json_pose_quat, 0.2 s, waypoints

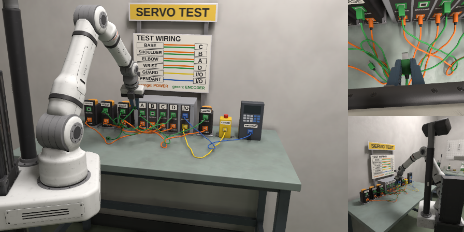R 349 543 188, 15 37 -92, 93 -37 0, 16. Base. Camera 198 -933 557, 23 94 -27, 97 -23 2
{"arm": {"position": [0.349, 0.543, 0.188], "rotation": [0.115, -0.811, -0.549, -0.169], "gripper": 0.016}, "base": [0.000, 0.000, 0.000]}

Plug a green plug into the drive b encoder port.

{"arm": {"position": [0.391, 0.565, 0.172], "rotation": [0.112, -0.820, -0.534, -0.171], "gripper": 0.000}}
